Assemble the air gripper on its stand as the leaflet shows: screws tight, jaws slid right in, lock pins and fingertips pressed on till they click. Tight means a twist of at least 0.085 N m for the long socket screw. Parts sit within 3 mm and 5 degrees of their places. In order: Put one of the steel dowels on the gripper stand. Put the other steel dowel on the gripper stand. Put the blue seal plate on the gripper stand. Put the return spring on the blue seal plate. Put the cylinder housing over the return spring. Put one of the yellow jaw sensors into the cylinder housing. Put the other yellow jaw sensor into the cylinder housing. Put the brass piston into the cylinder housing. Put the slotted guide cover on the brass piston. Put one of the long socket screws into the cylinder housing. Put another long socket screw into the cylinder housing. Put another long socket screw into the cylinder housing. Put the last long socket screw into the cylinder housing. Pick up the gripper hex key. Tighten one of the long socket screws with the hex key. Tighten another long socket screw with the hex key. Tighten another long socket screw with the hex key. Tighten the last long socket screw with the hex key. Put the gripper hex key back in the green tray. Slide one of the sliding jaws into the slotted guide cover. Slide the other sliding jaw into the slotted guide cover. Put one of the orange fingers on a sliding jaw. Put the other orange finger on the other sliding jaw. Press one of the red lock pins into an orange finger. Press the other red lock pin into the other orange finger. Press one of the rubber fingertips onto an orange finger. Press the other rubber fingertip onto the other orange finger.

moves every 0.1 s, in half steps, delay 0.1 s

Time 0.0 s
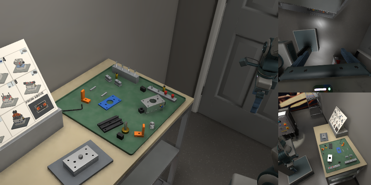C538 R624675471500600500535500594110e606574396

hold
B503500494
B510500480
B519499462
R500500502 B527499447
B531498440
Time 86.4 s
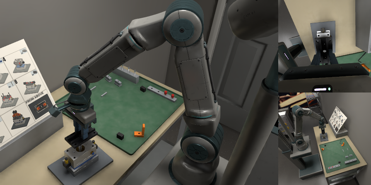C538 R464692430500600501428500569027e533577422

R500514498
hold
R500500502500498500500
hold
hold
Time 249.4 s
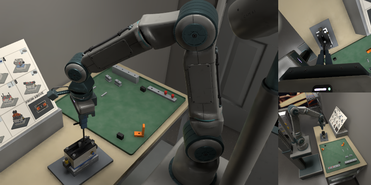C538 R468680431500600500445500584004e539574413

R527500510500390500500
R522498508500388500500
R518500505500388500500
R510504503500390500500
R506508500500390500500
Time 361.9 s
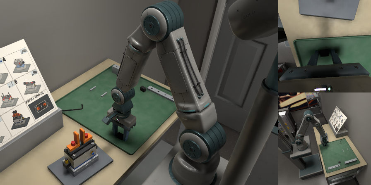C538 R498729466500600500416500555036e522588447

hold
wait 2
R500482500
R500460500
R502428500
R500402500
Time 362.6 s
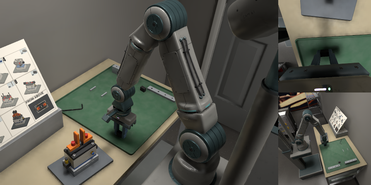C538 R498725466500600500416500555026e526585444

R502386500
R502380500
R500378500
R498382494
R480398477500504500500
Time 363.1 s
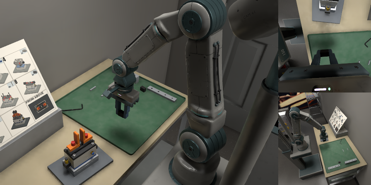C538 R498695466500600500416499555026e547574426

R457420455500506500500
R435452433498508498500
R422480418498510500500
R416492410500510500500
R418494408500510500500
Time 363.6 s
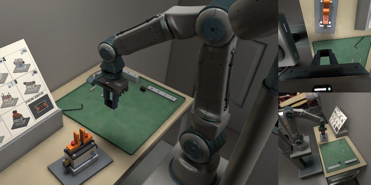C538 R486677452500600500420500560026e552572417

R420494412500512502500
R423498420498510502500
R436512437498508500500
R453528457500506500500
R475534478
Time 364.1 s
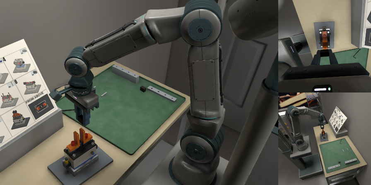C538 R465676430501600501426500567026e541574419

R494528494
R500516500
hold
hold
hold
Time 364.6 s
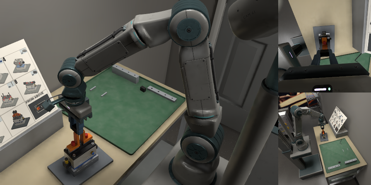C538 R462682427500600501427500568026e535576421

R500502502
R500506502
R500508502
R500508502
R500508500
R500510500
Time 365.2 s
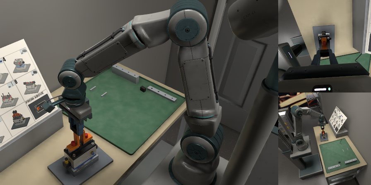C538 R462684427500600501427500568026e535576421

R500510500
R500510502
R500510500
R500510500
R500512500
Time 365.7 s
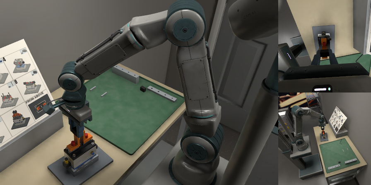C538 R462686427500600501427500568026e533576422

R502512500
R502514500
R500516500
R500514500
hold
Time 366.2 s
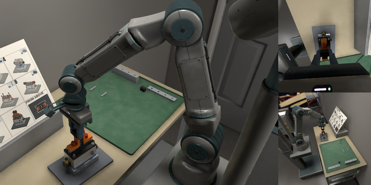C538 R461689427500600501427500568026e532577422

R500500500
hold
hold
hold
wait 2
R502500502500500500515
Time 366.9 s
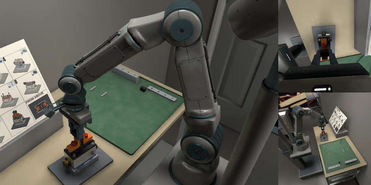C538 R461689427500600501427500568026e532577422

R502500502500500500507
R500500500
hold
hold
hold
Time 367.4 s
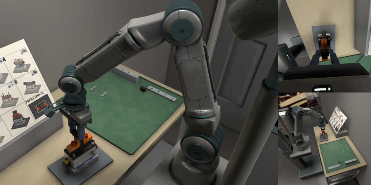C538 R462689427500600501427500568033e532577422

R500490500
R500474500
R503456508
R511440521
R523446548500500500508
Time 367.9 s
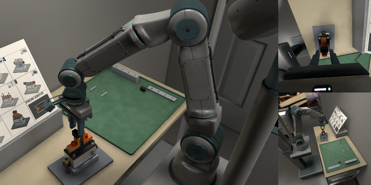C538 R462682428500600501427500568033e535576421

R542472585
R556494612
R562500621
R562500621500498500500
R563502623
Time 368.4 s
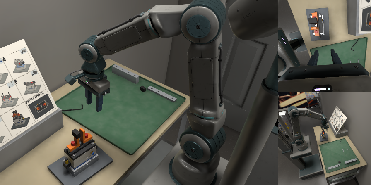C538 R475676454500600500427500568041e544574422

R563502623
R560498621
R560496619
R562500619
R564502621
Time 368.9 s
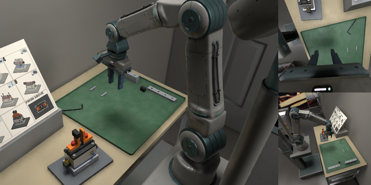C538 R492676487500600500426500567041e545575430

R562502623
R560502621
R560502619500498500500
R558500618
R558500620
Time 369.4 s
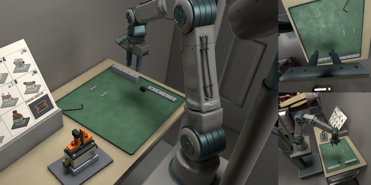C538 R508676520500600499425500567041e544580447

R556502614
R551506602
R539522577
R523548546
R511564521
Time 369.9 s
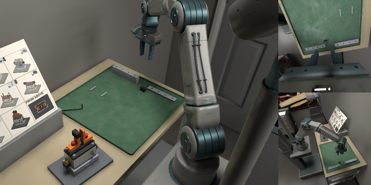C538 R521680547500600499425500567041e544591466

R504570506
R502568502
R500568502
R500566500
R500566500
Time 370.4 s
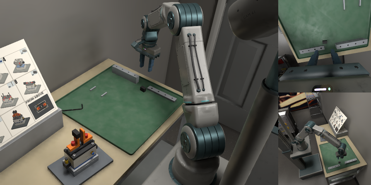C538 R522699549500600500425500567041e543597474

R500566500
R502566498
R502558498
R500544500
R498528502
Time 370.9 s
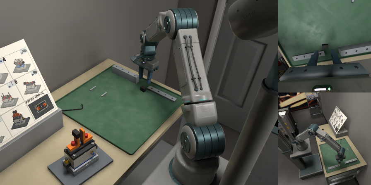C538 R523716549500600500425500567041e542604480

hold
R500502500
hold
hold
R500514498
R500530496
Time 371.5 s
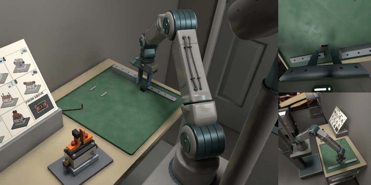C538 R522718549500600500425500567041e541606482

R500538498
R500536500
R500530500
R500524500
R500514500
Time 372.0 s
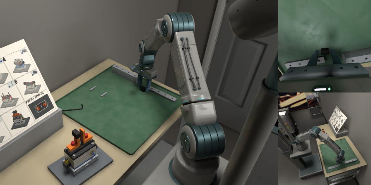C538 R522727548500600500425500567041e541610485

hold
R500500500
R500500500500500500460
hold
hold
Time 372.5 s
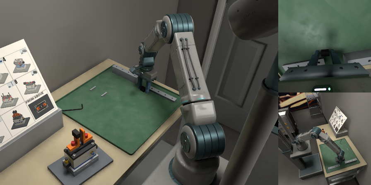C538 R522729548500600500425500567026e540611485

hold
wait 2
R500478500
R500452500
R502416500e502458466
R502386500
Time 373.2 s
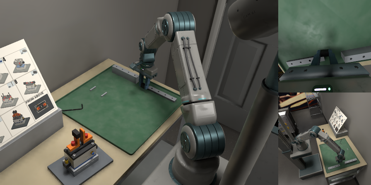C538 R522722548500600500425500567026e541608484

R498372500
R496374496
R486388477
R473404450
R460440417
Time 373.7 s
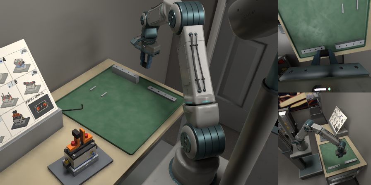C538 R520689545500600500426500567026e543594470

R447474392
R444490384
R446488384500502500500
R446486384
R442486380
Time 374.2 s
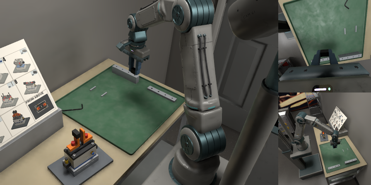C538 R507682516500600501426499567026e543582450

R440486379
R442488382
R444490382
R444490382498502500500
R442490384
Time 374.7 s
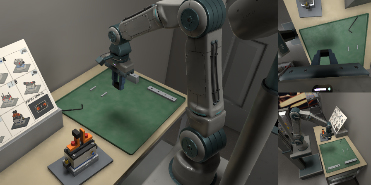C538 R491679483500600501426499567026e545575431

R440490383
R442490382
R446490380
R448490380
R450492386
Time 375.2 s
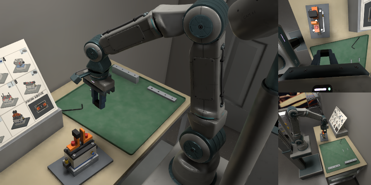C538 R476676451500600501427500568026e546573421

R455504405
R463520429
R477530462
R491530485
R498518498
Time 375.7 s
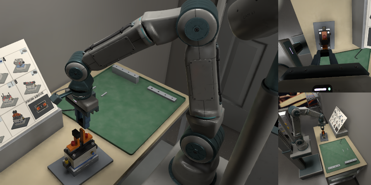C538 R466680431500600500427500568026e541574420

hold
hold
hold
R498504502500502500500
R496510502
hold
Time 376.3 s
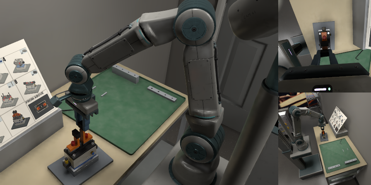C538 R466682431500600500427500569026e539575420

hold
hold
R500500502
R500504502
R502508502
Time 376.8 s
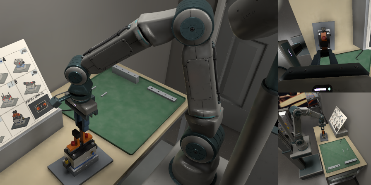C538 R465683431500600500427500569026e538575421

R500510500
R498510500
R498510500
R500508502
R500510502
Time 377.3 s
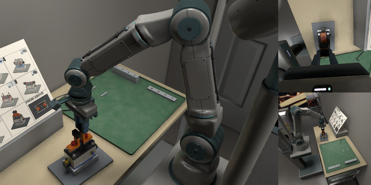C538 R465686431500600500427500569026e537575422

R500512500
R500512500
R500512500
R500512502
R498512502
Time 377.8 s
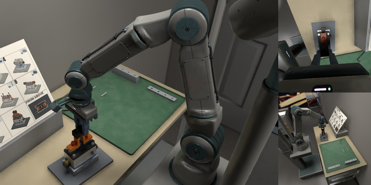C538 R465688431500600500427500569026e535576422

hold
R500506500
hold
hold
R500500500
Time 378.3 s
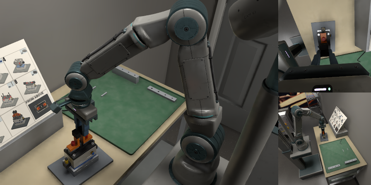C538 R465688431500600500427500569026e535576423

hold
hold
hold
R498500500500500500514
R498500500500500500507
hold
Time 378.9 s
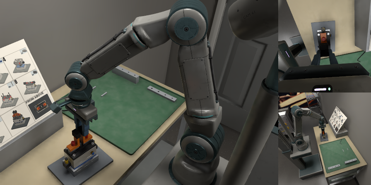C538 R465688431500600500427500569038e535576423

R500488500
R502470500
R516440499
R534412496500500500540
R549410491500500500540
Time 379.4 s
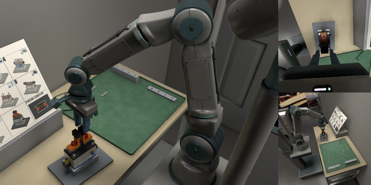C538 R466682431500600500427500569033e540574420

R551426490500500500539
R541448493
R526468496
R512486497
hold
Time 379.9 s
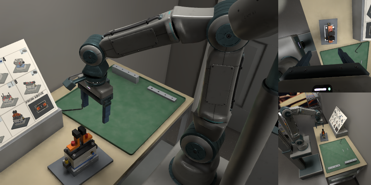C538 R477664429499600500427499569090e557571411

R500500500
hold
hold
hold
hold
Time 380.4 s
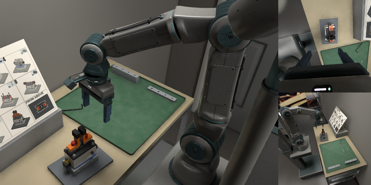C538 R478663429500600500427500569090e558571410

hold
hold
hold
hold
hold
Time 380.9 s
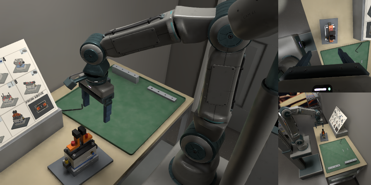C538 R478663429500600500427500569090e558571410

done
